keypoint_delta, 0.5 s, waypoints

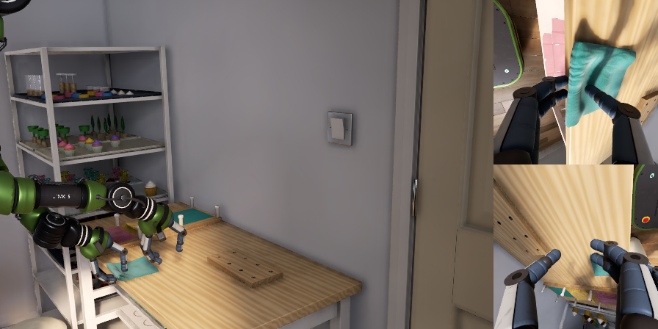R -225 500 1228, 15 92 37, -90 28 -34, 44, tips 0 -31 146, 12 30 147, -12 30 147. L -393 597 1318, 38 89 25, 74 -46 49, 24, tips 0 23 146, 12 -18 146, -12 -18 146. Base. Camera 1383, -1 21 98, 100 3 0

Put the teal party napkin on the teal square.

R501500501503500500494501496t500500500i500500500m500500500 L489506492501496502524486517t500491498i500506499m500505499 B500500500
